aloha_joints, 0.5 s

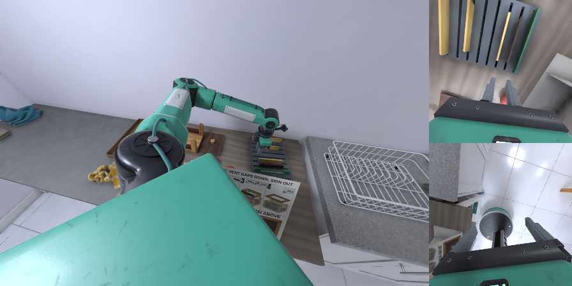R joints 76 73 -78 130 86 -92 76, 430 -331 292, 0 0 -100, -34 -94 0, 110. L joints 72 60 -90 102 77 -76 10, 555 352 152, 1 0 -100, -56 -83 0, 24. Torso joints 820. Base. Head 58 48. Camera 97 67 749, 35 57 -75, 85 -53 0
[1.252, 1.047, -1.569, 1.784, 1.346, -1.332, 0.176, 0.22, 1.334, 1.275, -1.361, 2.262, 1.506, -1.599, 1.322, 1.00, 0.820, 0.000, 0.000, 0.000, 1.012, 0.839]

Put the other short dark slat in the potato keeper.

[1.208, 0.807, -1.571, 1.563, 1.311, -1.303, 0.127, 0.22, 1.334, 1.276, -1.360, 2.263, 1.506, -1.599, 1.323, 1.00, 0.819, 0.000, 0.000, 0.000, 1.011, 0.839]
